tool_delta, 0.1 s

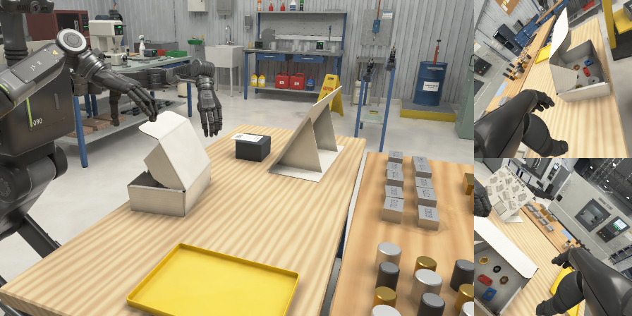R -263 253 932, 17 98 -1, 98 -17 -5, 86, tips 15 -3 125, 21 95 127, 4 99 125, -12 100 122, -28 101 104. L -108 383 1276, 3 100 1, -23 0 97, 75, tips 16 -4 124, 21 -92 126, 4 -96 125, -12 -96 122, -28 -98 105. Base. Camera 538, 0 36 93, 100 -1 0

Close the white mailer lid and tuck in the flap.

R542537508512500499498t500504501i500504498m500498500r500498500l500503498 L477453523501495508480t499488500i500512500m500512500r500511500l500505502 B500500500
